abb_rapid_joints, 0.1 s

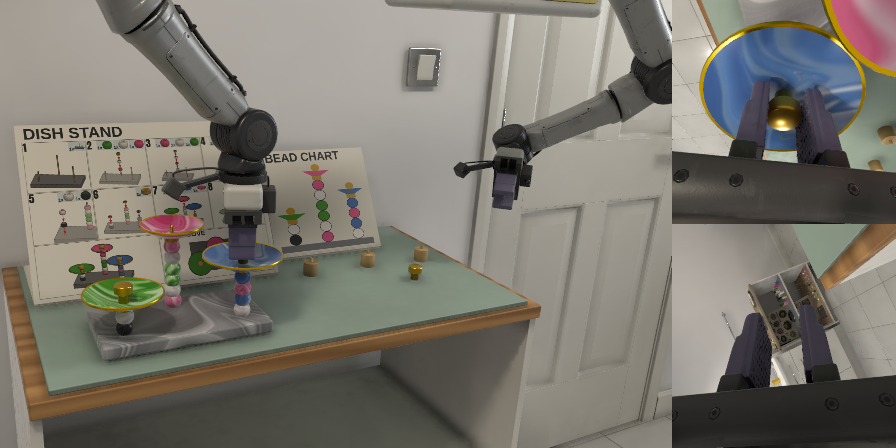R joints 3 52 -59 106 100 -71 -22, 128 -188 970, -64 63 -44, 31 -31 -90, 26. L joints -52 76 -33 126 6 -44 146, 30 397 960, 0 0 -100, 95 -32 0, 25. Torso joints 774. Base. Camera -898 745 1304, 84 -46 -29, -46 -88 5
T_ROB_R: MoveAbsJ [2.5,52.1,-59.5,105.7,99.9,-70.6,-22.1], vmax, fine, tool0;
T_ROB_R: g_MoveTo 25.6;
T_ROB_L: MoveAbsJ [-52.3,76.4,-33.1,126.0,5.6,-44.4,145.7], vmax, fine, tool0;
T_ROB_L: g_MoveTo 24.6;
Set_torso [774.3];
Set_base [0.0,0.0,0.0];

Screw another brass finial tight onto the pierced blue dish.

T_ROB_L: MoveAbsJ [-49.8,77.2,-36.1,126.0,4.9,-44.3,135.8], vmax, fine, tool0;
T_ROB_L: g_MoveTo 0.0;
Set_base [0.0,-0.2,0.0];
